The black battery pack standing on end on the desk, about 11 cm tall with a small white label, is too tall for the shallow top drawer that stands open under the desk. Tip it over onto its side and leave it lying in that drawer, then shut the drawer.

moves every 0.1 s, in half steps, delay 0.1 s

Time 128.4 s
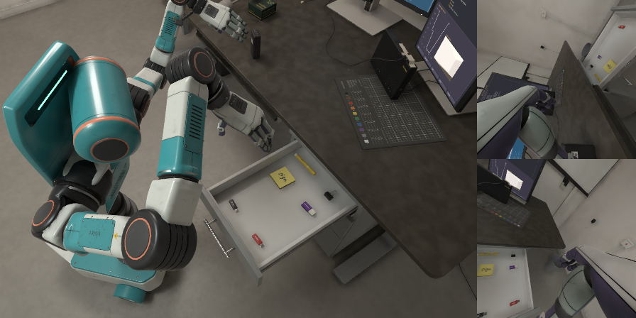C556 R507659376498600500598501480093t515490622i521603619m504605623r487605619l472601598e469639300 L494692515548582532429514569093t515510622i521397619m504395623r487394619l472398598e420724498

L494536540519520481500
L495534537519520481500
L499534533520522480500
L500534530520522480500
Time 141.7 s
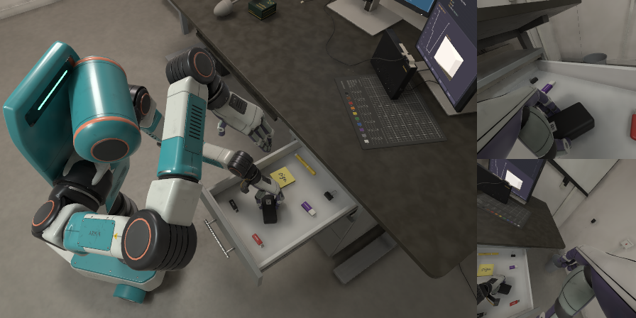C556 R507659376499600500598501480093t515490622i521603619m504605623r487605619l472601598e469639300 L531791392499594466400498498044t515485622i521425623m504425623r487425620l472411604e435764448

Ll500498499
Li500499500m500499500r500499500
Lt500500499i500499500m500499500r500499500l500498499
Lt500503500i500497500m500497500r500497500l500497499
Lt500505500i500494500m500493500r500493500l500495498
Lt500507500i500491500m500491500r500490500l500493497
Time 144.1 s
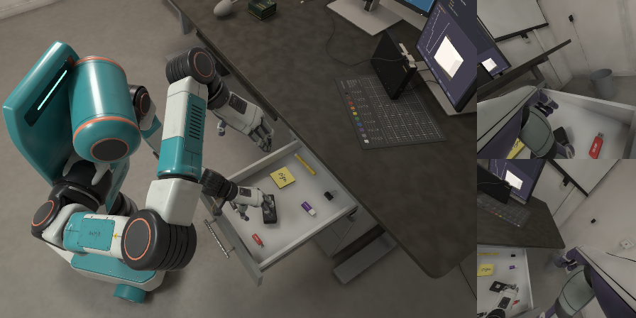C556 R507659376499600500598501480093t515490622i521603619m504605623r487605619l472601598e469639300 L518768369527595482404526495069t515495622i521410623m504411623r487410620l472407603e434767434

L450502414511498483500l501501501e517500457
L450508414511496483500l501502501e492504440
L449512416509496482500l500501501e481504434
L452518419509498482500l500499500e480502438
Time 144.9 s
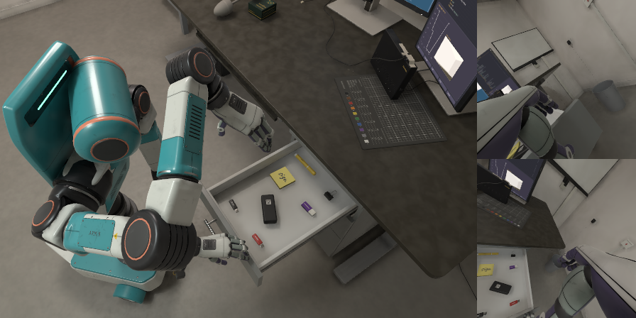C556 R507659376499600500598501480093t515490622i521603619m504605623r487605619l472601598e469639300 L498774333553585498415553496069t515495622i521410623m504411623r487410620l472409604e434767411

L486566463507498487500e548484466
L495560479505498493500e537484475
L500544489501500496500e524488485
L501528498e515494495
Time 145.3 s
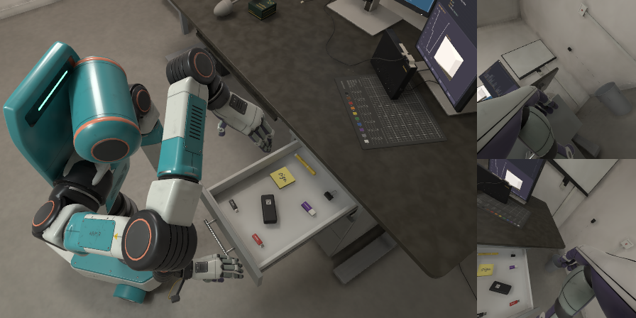C556 R507659376499600500598501480093t515490622i521603619m504605623r487605619l472601598e469639300 L495787324562578504422562498069t515495622i521410623m504411623r487410620l472409604e444764403

L502514501e509498499
hold
hold
hold
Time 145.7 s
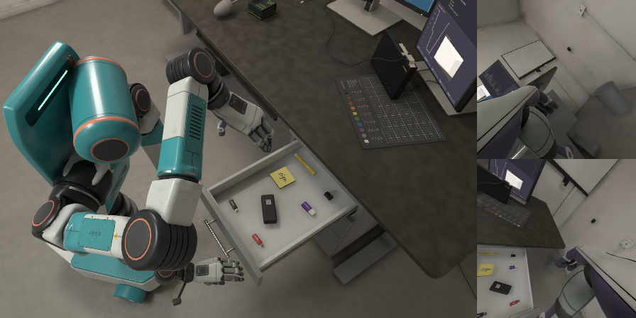C556 R507659376499600500598501480093t515490622i521603619m504605623r487605619l472601598e469639300 L495791324562578504422563498069t515495622i521410623m504411623r487410620l472409604e446763402

L503498503
L508498507
L517498512e519496511
L526498518e526494516
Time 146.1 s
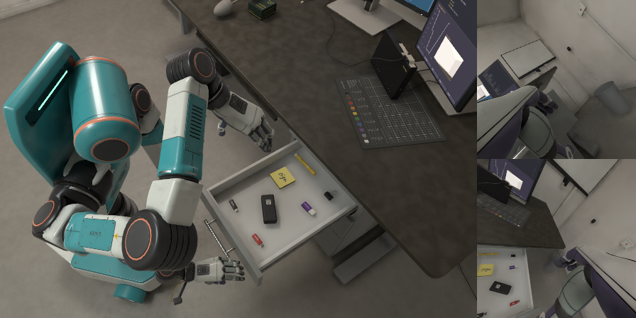C556 R507659376498600500598501480093t515490622i521603619m504605623r487605619l472601598e469639300 L496791325562578504422562498069t515495622i521410623m504411623r487410620l472409604e447763403

L538498524e526496522
L551500531e527496531
L569502544r500497500e535494540
L580502550r500496500e538490548
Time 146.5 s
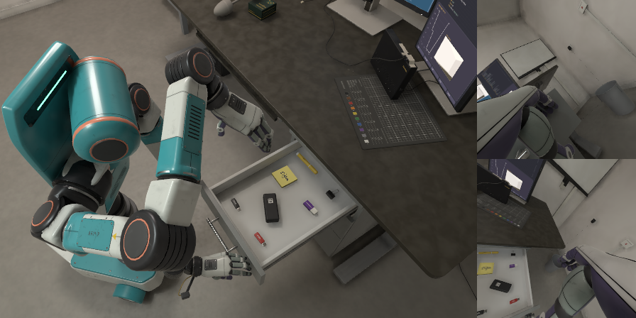C556 R506659376499600500598501480093t515490622i521603619m504605623r487605619l472601598e469639300 L503791329562578504422562499069t515495622i521410623m504411623r488413620l473410604e452762408

L587500554r499495500l499498500e539488550
L588500557e539486552
L591500560r499494499l498498500e539482552
L591500560r499494499e536480549
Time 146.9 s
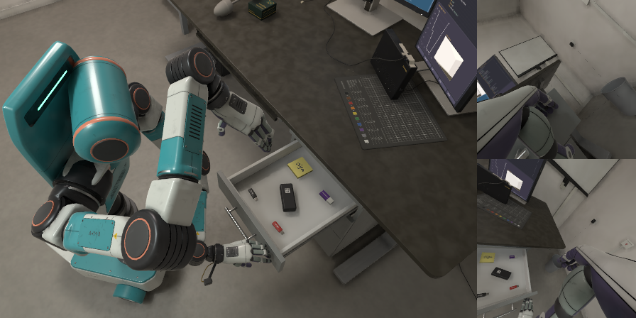C556 R507659376499600500598501480093t515490622i521603619m504605623r487605619l472601598e469639300 L521791341562578504422562499069t515494622i521410623m504411623r488412620l473410604e460759418

L590500558r499494499e533478544
L588498557e533478539
L590498558r499494499e531476537
L593498561l499500500e533476533
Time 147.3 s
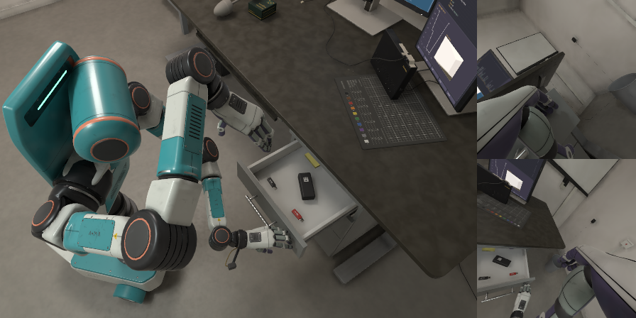C556 R507659376499600500598501480093t515490622i521603619m504605623r487605619l472601598e469639300 L540791353562578504422562499069t515495622i521410623m504411623r488411619l472409603e468755427

L593500561r499494500e530474530
L591500560r499494500e529474525
L589500560
L591500560l501500500
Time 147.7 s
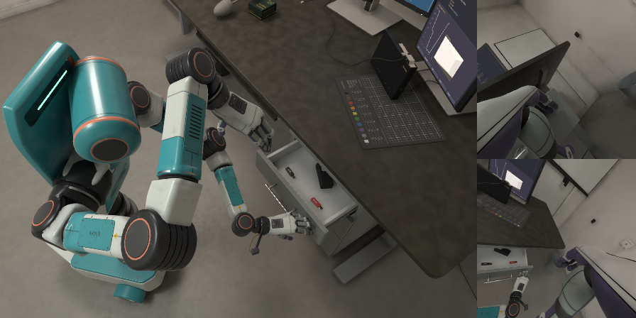C556 R507659376499600500598501480093t515490622i521603619m504605623r487605619l472601598e469639300 L559791365562578504422562499069t515495622i521410623m504411623r487409619l471409604e474749434

L590500558
L584500556
L574498550
L561498543
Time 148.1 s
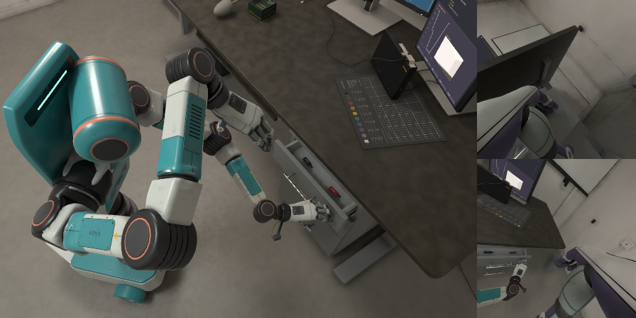C556 R506659376499600500598501480093t515490622i521603619m504605623r487605619l472601598e469639300 L578792378562578504422562499069t515495622i521410623m504411623r488408619l472409603e479745435

L546498531e519480494
L535496521r498497500
L522498514
L512498508r499498500
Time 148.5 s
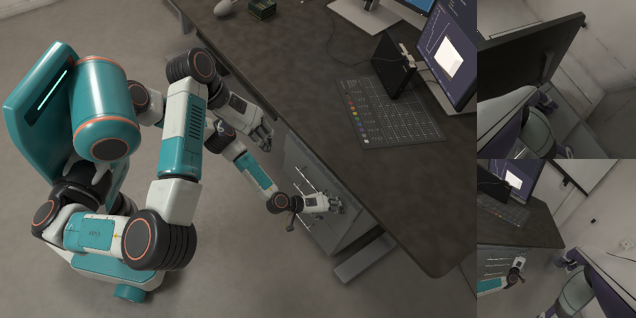C556 R507659376499600500598501480093t515490622i521603619m504605623r487605619l472601598e469639300 L588791385562578504422562499069t515495622i521410623m504411623r487408619l472409603e483741434

Lr500501500
L499500502r501503500
Lr501503500
hold
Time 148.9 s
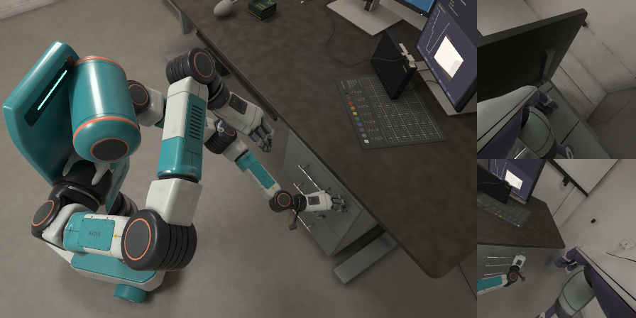C556 R507659376499600500598501480093t515490622i521603619m504605623r487605619l472601598e469639300 L590791386562578504422562499069t515495622i521410623m504411623r487407619l472409603e484740434

hold
L498498499
L502498501
L505498504
L509498505
L509498505
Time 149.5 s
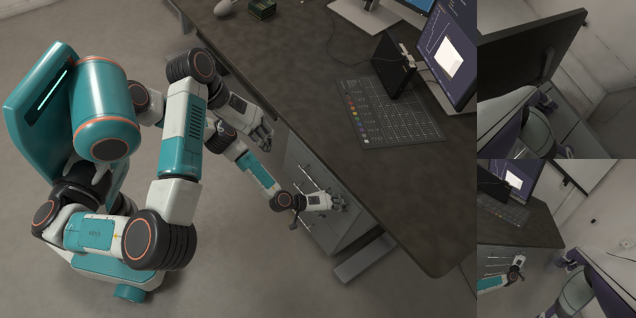C556 R507659376499600500598501480093t515490622i521603619m504605623r487605619l472601598e469639300 L591792386562578504422562498069t515495622i521410623m504411623r487409619l472409603e484740434

L508498507
L512500508
L500500500
Lr499496500
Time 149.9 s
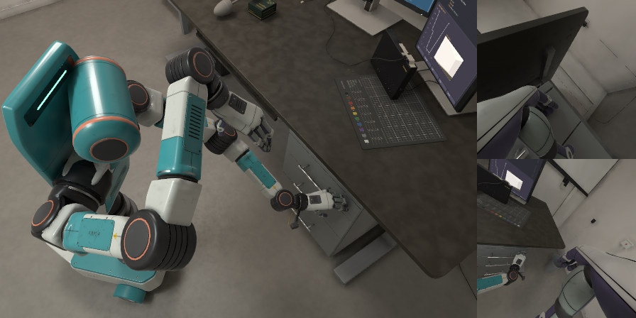C556 R506659376499600500598501480093t515490622i521603619m504605623r487605619l472601598e469639300 L592791387563578504422563499069t515495622i521410623m504411623r488413620l473410604e484740433

Lr499496500
L499498502
Lr499496499
hold
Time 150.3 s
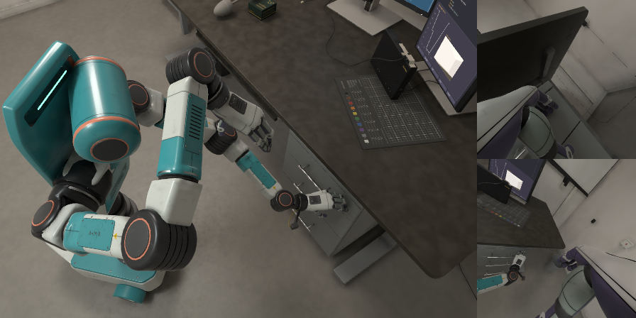C556 R507659376499600500598501480093t515490622i521603619m504605623r487605619l472601598e469639300 L591791387562578504422562499069t515495622i521410623m504411623r488411620l472409603e484740433

L497498501t500502500i500498500m500498500r499494499l500499500
L489498494t500506500i500495499m500494500r499492499l500496498
L476498485t500509500i500492498m500491500r499488499l500494497
L453494472t500511500i500490498m500489500r500487500l499493496
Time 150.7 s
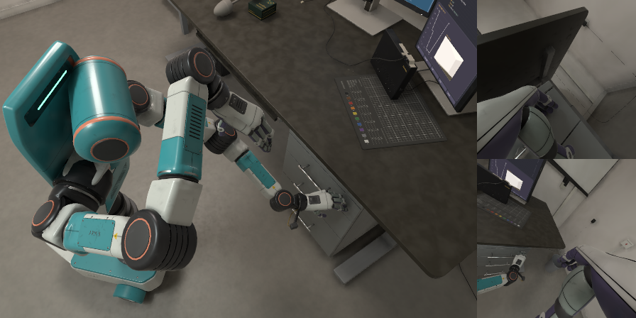C556 R507659376499600500598501480093t515490622i521603619m504605623r487605619l472601598e469639300 L590791386562578504422562498073t515497622i521408622m504408623r487406619l472408603e484740434

L436486466t500510499i500491497m500490499r501494502l499493496
L425476465r501500502
L422470468t500503500m500497500r501500500e482510527
L422468470e485508524
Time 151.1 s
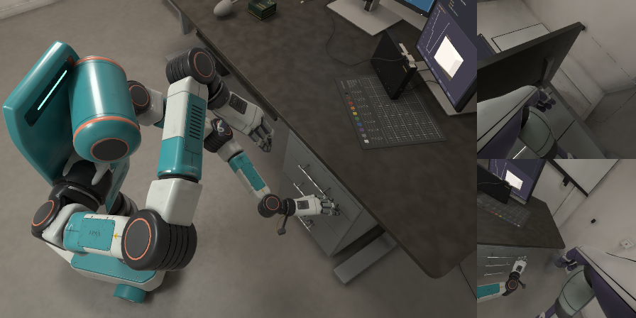C556 R507659376498600500598501480093t515490622i521603619m504605623r487605619l472601598e469639300 L578788380562578504422562498093t515509622i521398619m504396623r487396620l472399599e479744438

L431468473r500498499
L450476480
L470486489
L487494495
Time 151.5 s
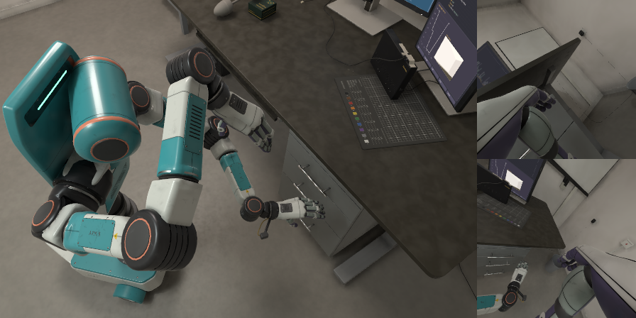C556 R507659376498600500598501480093t515490622i521603619m504605623r487605619l472601598e469639300 L563782374562578504422562498093t515510622i521397619m504395623r488395619l471398598e476746443

hold
hold
hold
hold
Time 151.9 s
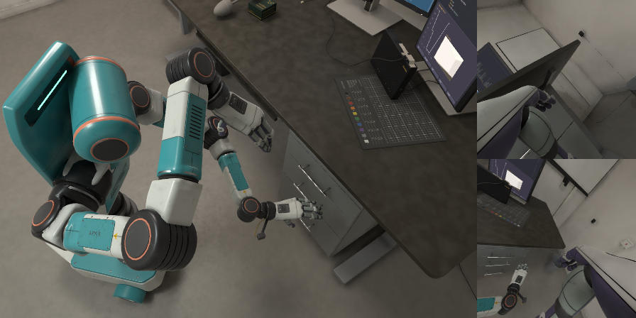C556 R507659376499600500598501480093t515490622i521603619m504605623r487605619l472601598e469639300 L561781373562578504422562498093t515510622i521397619m504395623r488395619l471398598e475746443

hold
hold
hold
hold
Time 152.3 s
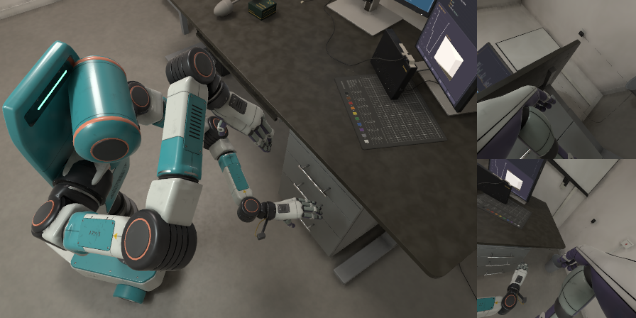C556 R507659376499600500598501480093t515490622i521603619m504605623r487605619l472601598e469639300 L562781373562578504422562498093t515510622i521397619m504395623r488395619l471398598e475746443

hold
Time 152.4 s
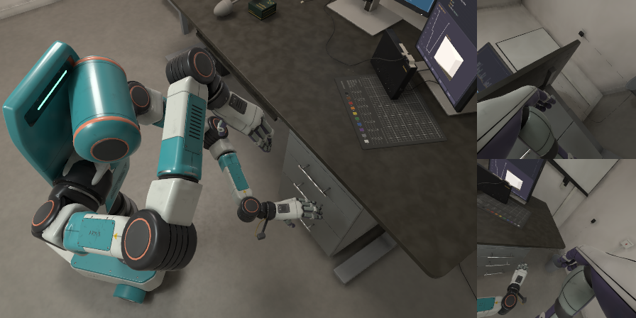C556 R507659376499600500598501480093t515490622i521603619m504605623r487605619l472601598e469639300 L562781373562578504422562498093t515510622i521397619m504395623r488395619l471398598e475746443

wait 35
L500500500
L499500502
L499498502
hold
hold
L499498497
hold
hold
hold
hold
L500500500
hold
hold
hold
hold
hold
hold
hold
hold
hold
hold
hold
hold
hold
hold
hold
hold
hold
hold
hold
hold
hold
hold
hold
hold
hold
hold
hold
hold
hold
L499498497
hold
hold
hold
hold
L499498504
hold
L499500502
hold
hold
L500498500
hold
hold
hold
hold
hold
hold
hold
hold
hold
hold
hold
hold
hold
hold
L500500500
L499500502
L499498502
hold
hold
L499498497
hold
hold
L500500500
hold
hold
hold
hold
hold
hold
hold
hold
hold
hold
hold
hold
hold
hold
hold
hold
hold
hold
hold
hold
hold
hold
hold
hold
hold
hold
hold
hold
L500498500
L501498498
done
